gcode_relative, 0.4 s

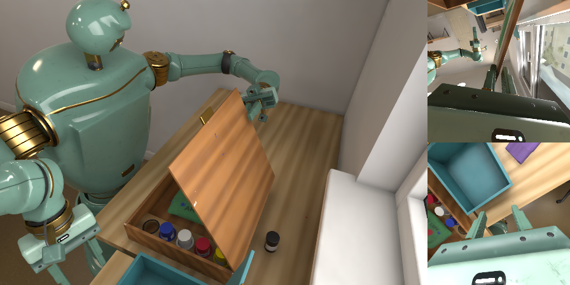R 446 -345 163, 23 -5 -97, -22 -97 0, 55. L 539 148 276, 13 -99 0, 89 12 43, 13. Base. Camera 778 -419 672, -40 67 -63, 85 53 1

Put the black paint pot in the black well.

T2 G91 G1 X-33.4 Y-4.0 Z-19.6 A0.9 B-9.9 C0.3 S13.2
